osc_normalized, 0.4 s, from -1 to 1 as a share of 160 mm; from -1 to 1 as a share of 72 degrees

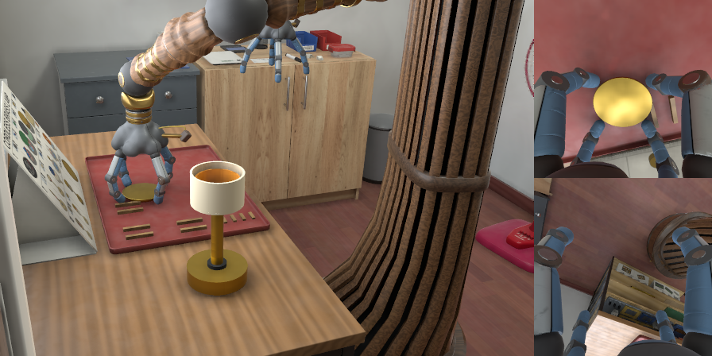R 296 -500 160, 0 0 -100, 0 100 0, 195, tips 0 -110 179, 109 0 179, 0 109 179, -109 0 179. L 686 154 22, 0 0 -100, -67 74 0, 105, tips 0 62 179, 63 0 178, 0 -62 179, -62 0 179. Base. Camera 521 1506 681, -10 -90 -42, -100 9 4

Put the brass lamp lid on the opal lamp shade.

[0.000, 0.000, 0.000, 0.000, 0.000, 0.000, -1.00, 0.000, 0.000, 0.000, 0.000, 0.000, 0.000, 0.000, 0.000, 0.000, 0.000, 0.000, 0.000, 0.000, 0.000, 0.000, 0.000, 0.000, 0.000, 0.17, 0.000, -0.054, -0.003, -0.070, 0.002, -0.008, 0.001, 0.071, -0.006, 0.069, 0.002, -0.006, 0.000, 0.000, 0.000]
